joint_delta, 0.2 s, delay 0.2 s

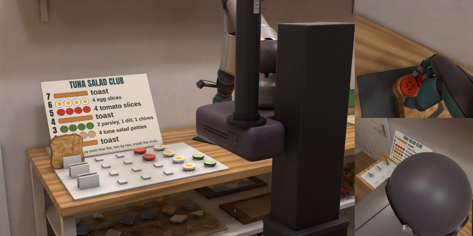R joints 20 64 -4 75 40 5 -38, 676 -235 72, 0 0 -100, 93 -36 0, 34, tips 15 13 124, 15 78 126, 6 45 63, -10 43 56, -22 42 51. Torso joints 853. Base. Camera -831 708 529, 87 -44 -24, -45 -89 -1

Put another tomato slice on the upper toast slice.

R491481488512501510507508t500495500i500508500m500499510r500498507l501498507 B500500500
